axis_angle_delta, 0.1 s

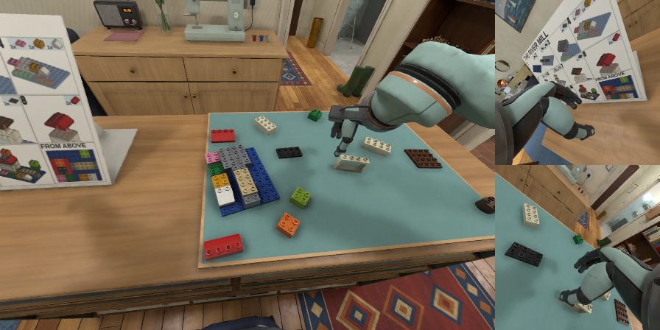R 512 -266 81, 0 1 -100, 93 -37 0, 48, tips 13 9 104, 17 70 105, 4 70 105. L 437 321 152, 0 0 -100, -77 -64 0, 44, tips 12 -11 104, 18 -67 105, 3 -67 105. Base. Head -9 32. Camera 249 -13 348, 63 -13 -77, -14 -99 5

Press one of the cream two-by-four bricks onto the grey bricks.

right position: 1.0 -4.2 0.0; rotation: -0.11 0.04 -0.99 4.9; gripper: 4.8; thumb: 0.0 0.0 0.0; index: 0.0 0.0 0.0; middle: 0.0 0.0 0.0
left position: 0.0 0.0 0.0; gripper: 4.4; thumb: 0.0 0.0 0.0; index: 0.0 0.0 0.0; middle: 0.0 0.0 0.0
